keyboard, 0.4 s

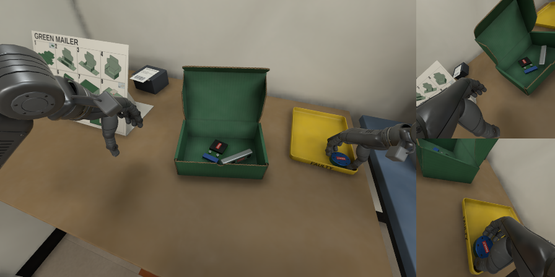R 408 461 349, 0 100 0, -52 0 86, 50, tips 15 12 125, 21 77 126, 4 77 126, -12 76 122, -27 79 109. L -196 319 310, 0 100 0, -26 0 -97, 83, tips 15 2 124, 21 -96 125, 4 -96 125, -12 -97 121, -28 -97 106. Base. Head 0 37. Camera 1261, 0 73 69, 100 0 0

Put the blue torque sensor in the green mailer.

R> r10 x15 thumb 0 7 0 index 0 -4 0 ring 0 -4 0 little 0 -4 0
